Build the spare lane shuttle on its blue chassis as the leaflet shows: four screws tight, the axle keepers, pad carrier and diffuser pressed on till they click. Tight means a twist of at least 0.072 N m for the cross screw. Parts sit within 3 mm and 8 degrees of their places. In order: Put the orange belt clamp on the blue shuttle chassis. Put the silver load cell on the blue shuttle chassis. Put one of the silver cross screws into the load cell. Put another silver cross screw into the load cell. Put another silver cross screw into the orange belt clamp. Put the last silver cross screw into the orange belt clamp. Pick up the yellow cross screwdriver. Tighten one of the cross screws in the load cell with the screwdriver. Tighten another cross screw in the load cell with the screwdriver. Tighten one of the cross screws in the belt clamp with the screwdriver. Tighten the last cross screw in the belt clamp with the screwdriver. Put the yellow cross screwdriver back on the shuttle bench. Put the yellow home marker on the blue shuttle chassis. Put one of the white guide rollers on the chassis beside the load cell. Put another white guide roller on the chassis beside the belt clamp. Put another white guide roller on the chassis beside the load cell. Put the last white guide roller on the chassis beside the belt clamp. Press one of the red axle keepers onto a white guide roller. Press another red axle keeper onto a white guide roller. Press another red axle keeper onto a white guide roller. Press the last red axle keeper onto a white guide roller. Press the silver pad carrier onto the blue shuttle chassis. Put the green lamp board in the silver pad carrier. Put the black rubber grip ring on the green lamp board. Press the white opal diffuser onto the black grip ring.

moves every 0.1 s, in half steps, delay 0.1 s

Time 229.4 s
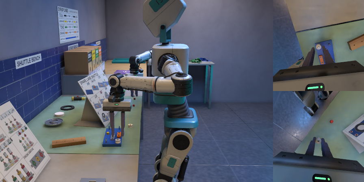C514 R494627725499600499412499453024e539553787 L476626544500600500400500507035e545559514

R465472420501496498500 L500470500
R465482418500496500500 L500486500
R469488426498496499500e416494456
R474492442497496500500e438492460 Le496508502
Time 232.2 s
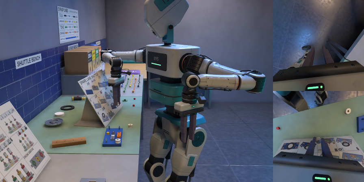C514 R467620647500600500461500408024e446552719 L554621514500600500415500447035e627560531

hold
hold
hold
Re498488499
Re500466500
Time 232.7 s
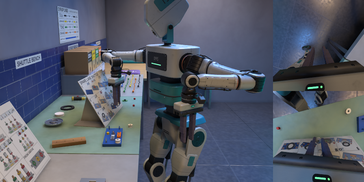C514 R467620647500600500460500408024e446552720 L553621514500600500415500448035e626560531

Re501450496
Re502444497
Re504444491
Re506444492
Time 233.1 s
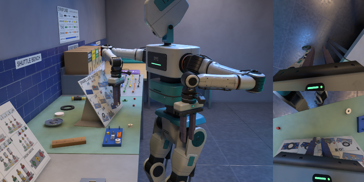C514 R467620647500600500460500408024e446542719 L553621514500600500415500448035e626560531

Re507446490
Re510444487
Re512440484
Re511454486
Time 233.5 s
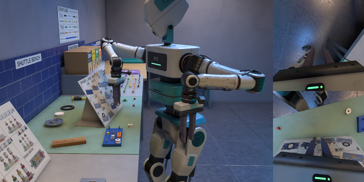C514 R467620647500600500460500408024e448530716 L553621514500600500415500448035e626560531

hold
hold
R500500497
R501502478
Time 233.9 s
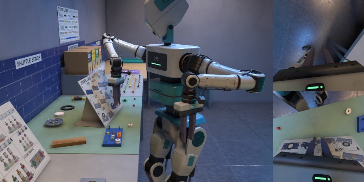C514 R467620647500600500460500408024e449524715 L553621514500600500415500448035e626560531

R507504455
R509506432
R510508414e493496407
R510508407
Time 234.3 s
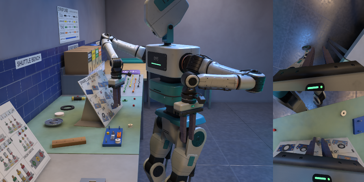C514 R469621638500600500460500408024e447524704 L553621514500600500415500448035e626560531

R511508403497502500500
R514508403
R512508401
R511508403
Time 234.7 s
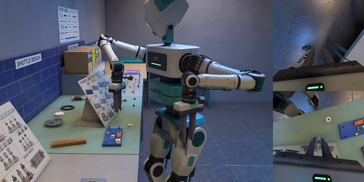C514 R471623617500600500460500409024e448525682 L553621514500600500415500448035e626560531

R510508404
R512508406
R511510410499502502500
R507512428
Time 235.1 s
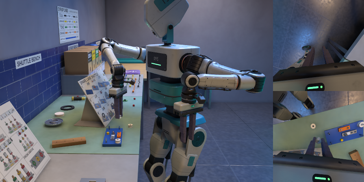C514 R474625596501600500459500409024e453531663 L553621514500600500415500448035e626560531

R506512449
R502508474
hold
hold
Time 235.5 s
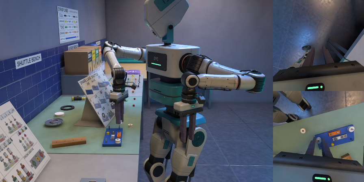C514 R475627584500600500459500409024e457535653 L553621514500600500415500448035e626560531

hold
hold
hold
R500508500
R498516499
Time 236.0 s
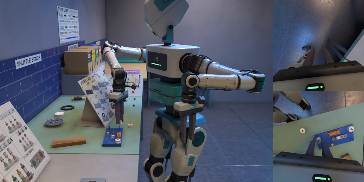C514 R475627585500600500459500409024e457535653 L553621514500600500415500448035e626560531

R498516499
R500512500
R500514500
R500516500
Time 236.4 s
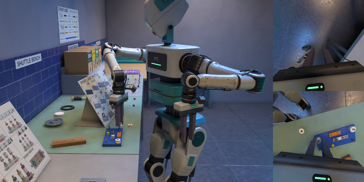C514 R475631584500600500459500409024e457536653 L553621514500600500415500448035e626560531

R500518500
R500518500
R500518500
R500516500
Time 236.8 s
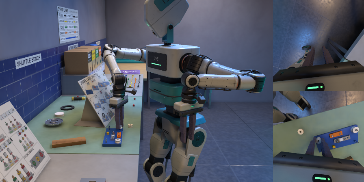C514 R475635584500600500459500409024e457539652 L553621514500600500415500448035e626560531

R500510500
hold
hold
R500504500500498500510
hold
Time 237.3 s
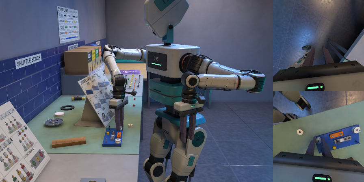C514 R475636584500600500459500409024e457540652 L553621514500600500415500448035e626560531

hold
hold
hold
hold
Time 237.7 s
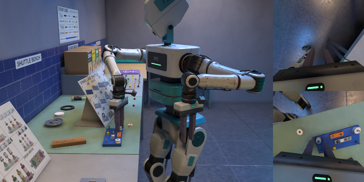C514 R475636584500600500459500409034e457540652 L553621514500600500415500448035e626560531

R500486500 L492500511500506500509
R500464500 L477504530500516500500
R499450502 L462506554500526500500
R499446502 L447508573500536500500
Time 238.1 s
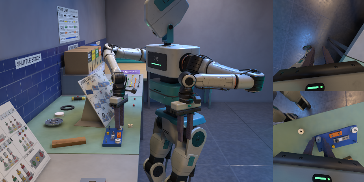C514 R475631584500600499460499409034e457538652 L550622519500600500411500455042e625559530

R499440512 L440510582500542500500
R497430528 L434510586500544500500
R492434550 L433508587502546501500
R490452576e478456571 L435508589502546501500e394454461
